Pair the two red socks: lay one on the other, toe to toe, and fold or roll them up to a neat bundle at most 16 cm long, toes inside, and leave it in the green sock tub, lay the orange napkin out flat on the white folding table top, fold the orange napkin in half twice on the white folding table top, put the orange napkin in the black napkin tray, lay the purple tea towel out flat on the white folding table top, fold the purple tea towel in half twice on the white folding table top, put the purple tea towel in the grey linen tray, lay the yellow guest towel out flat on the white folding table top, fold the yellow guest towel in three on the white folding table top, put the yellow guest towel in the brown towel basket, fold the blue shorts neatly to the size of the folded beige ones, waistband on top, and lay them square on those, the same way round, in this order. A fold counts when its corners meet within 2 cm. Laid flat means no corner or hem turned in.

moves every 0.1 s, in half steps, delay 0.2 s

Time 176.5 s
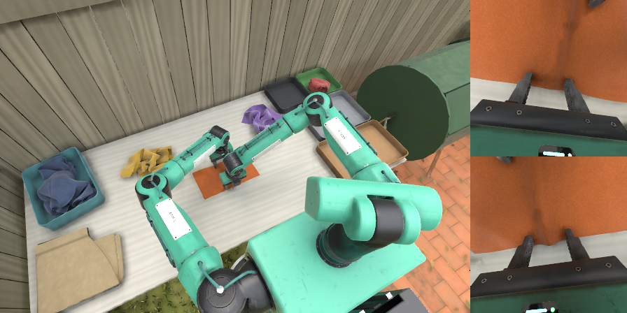C559 R498770372497600506590500544055e575672400 L485770399503600494410500456054e435692327

R502502498500500500490 L502500498500500500490
R502504498500500500496 L502500500500500500490
hold
L500500498
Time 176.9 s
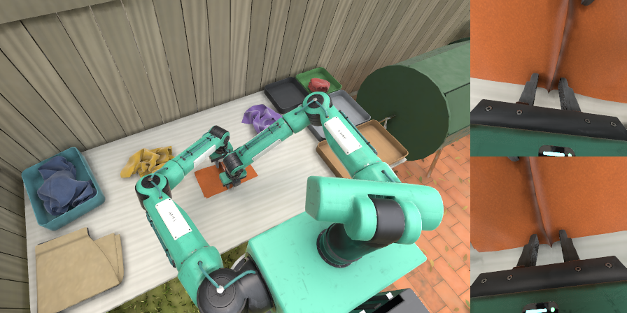C559 R498770372497600506590500544035e575671400 L485770399503600494410500456035e435691327

hold
R500502498500500500490 L500500498500500500490
R500502498500500500490 L500500498500500500490
R500504500500500500490 L500500498500500500490
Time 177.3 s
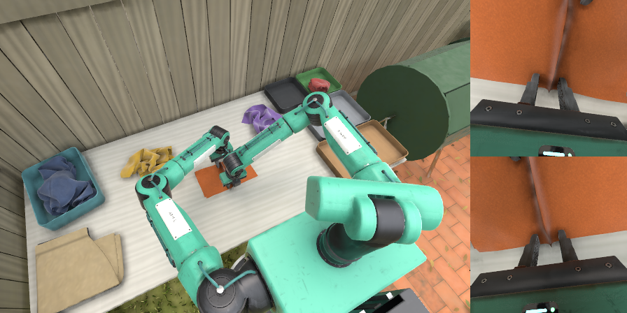C559 R498770372497600506590500544024e575671400 L485770399503600494410500456023e435691327

R500502500500500502490 L500500498500500500490
R502502498500500502493 L500500500500500500494
R502504498500500500493 L502500500500500500494
hold
